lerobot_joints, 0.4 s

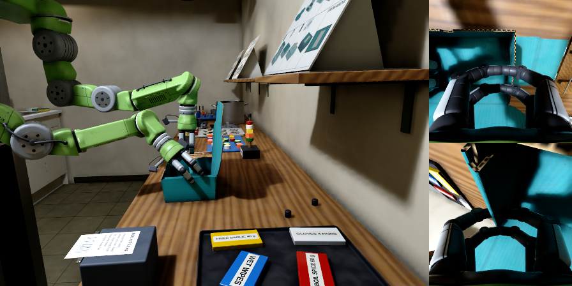R joints -29 -11 46 64 -16 -84 -46, 600 -80 68, 68 -31 -66, -4 89 -46, 7, tips 19 -12 131, 18 11 126, -18 3 131, -18 -6 131. L joints -9 6 63 35 53 -138 -26, 549 119 100, -6 -1 -100, -4 100 0, 0, tips 19 7 129, 18 -3 129, -18 -5 130, -18 5 130. Torso joints 737. Base. Camera 650 -910 361, 0 98 -21, 100 -1 -3
{"right_j1.pos": -29.2, "right_j2.pos": -10.7, "right_j3.pos": 46.0, "right_j4.pos": 63.8, "right_j5.pos": -15.5, "right_j6.pos": -84.0, "right_j7.pos": -45.8, "right_grip.pos": 6, "right_thumb_x.pos": 19.0, "right_thumb_y.pos": -12.1, "right_thumb_z.pos": 131.4, "right_index_x.pos": 18.4, "right_index_y.pos": 11.3, "right_index_z.pos": 126.3, "right_middle_x.pos": -18.4, "right_middle_y.pos": 3.0, "right_middle_z.pos": 131.4, "right_ring_x.pos": -18.4, "right_ring_y.pos": -6.5, "right_ring_z.pos": 131.1, "left_j1.pos": -9.0, "left_j2.pos": 5.8, "left_j3.pos": 63.4, "left_j4.pos": 35.1, "left_j5.pos": 53.2, "left_j6.pos": -137.6, "left_j7.pos": -26.2, "left_grip.pos": 0, "left_thumb_x.pos": 18.8, "left_thumb_y.pos": 6.9, "left_thumb_z.pos": 129.2, "left_index_x.pos": 18.4, "left_index_y.pos": -2.8, "left_index_z.pos": 129.3, "left_middle_x.pos": -18.4, "left_middle_y.pos": -5.2, "left_middle_z.pos": 130.0, "left_ring_x.pos": -18.4, "left_ring_y.pos": 4.6, "left_ring_z.pos": 129.7, "t1.pos": 737.2, "forward.pos": 0.0, "left.pos": 0.0, "turn_left.pos": 0.0}

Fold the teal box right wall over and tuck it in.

{"right_j1.pos": -30.0, "right_j2.pos": -5.7, "right_j3.pos": 42.3, "right_j4.pos": 57.1, "right_j5.pos": -17.4, "right_j6.pos": -85.9, "right_j7.pos": -43.3, "right_grip.pos": 0, "right_thumb_x.pos": 17.9, "right_thumb_y.pos": 2.4, "right_thumb_z.pos": 120.2, "right_index_x.pos": 18.4, "right_index_y.pos": -2.6, "right_index_z.pos": 118.0, "right_middle_x.pos": -18.4, "right_middle_y.pos": -21.1, "right_middle_z.pos": 112.6, "right_ring_x.pos": -18.4, "right_ring_y.pos": 21.5, "right_ring_z.pos": 111.3, "left_j1.pos": -8.9, "left_j2.pos": 7.0, "left_j3.pos": 62.2, "left_j4.pos": 34.5, "left_j5.pos": 52.9, "left_j6.pos": -137.2, "left_j7.pos": -26.6, "left_grip.pos": 0, "left_thumb_x.pos": 18.8, "left_thumb_y.pos": -6.0, "left_thumb_z.pos": 120.7, "left_index_x.pos": 18.4, "left_index_y.pos": 16.9, "left_index_z.pos": 114.6, "left_middle_x.pos": -18.4, "left_middle_y.pos": 16.6, "left_middle_z.pos": 114.4, "left_ring_x.pos": -18.4, "left_ring_y.pos": -17.4, "left_ring_z.pos": 113.5, "t1.pos": 735.6, "forward.pos": 0.0, "left.pos": 0.0, "turn_left.pos": 0.0}
